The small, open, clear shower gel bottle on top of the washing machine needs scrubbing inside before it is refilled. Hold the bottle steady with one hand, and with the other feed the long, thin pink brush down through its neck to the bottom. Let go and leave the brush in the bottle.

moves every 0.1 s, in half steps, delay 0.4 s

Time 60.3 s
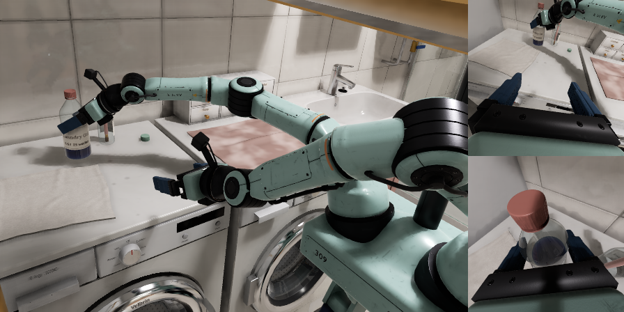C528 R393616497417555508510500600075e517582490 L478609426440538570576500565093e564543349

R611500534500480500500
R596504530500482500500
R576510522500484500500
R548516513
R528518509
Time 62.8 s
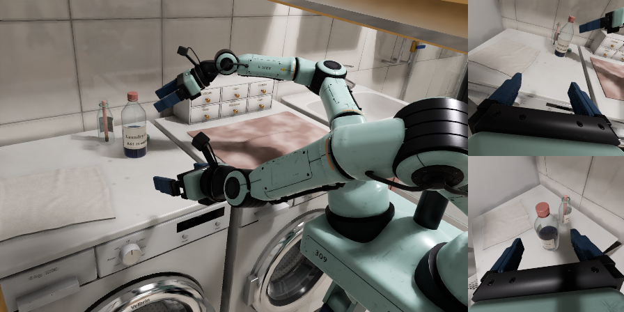C528 R454598512417555489486499599094e577572515 L479609426440538570576500565093e564543349

hold
hold
hold
hold
hold
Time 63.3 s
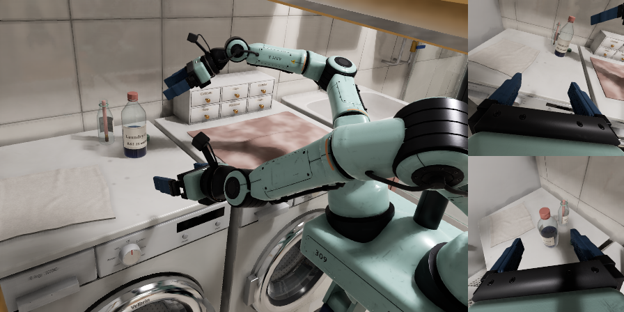C528 R459590512417555489486500599094e582569514 L479609426440538570576500565093e564543349

hold
hold
hold
hold
hold
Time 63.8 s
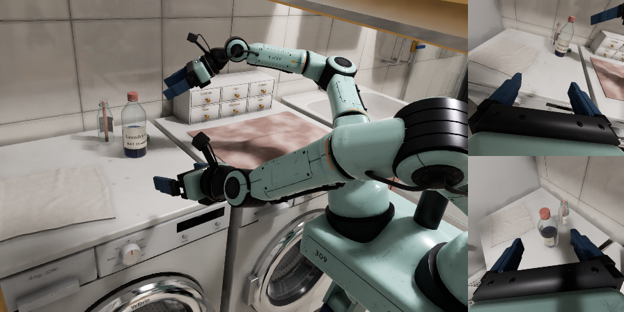C528 R459590512417555489486500599094e582569514 L479609426440538570576500565093e564543349

hold
hold
hold
hold
hold
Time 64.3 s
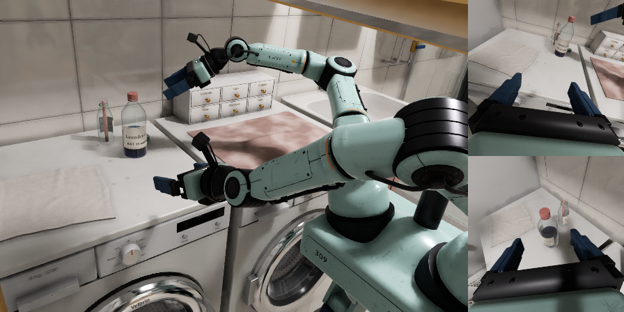C528 R459590512417555489486500599094e582569514 L479609426440538570576500565093e564543349

done
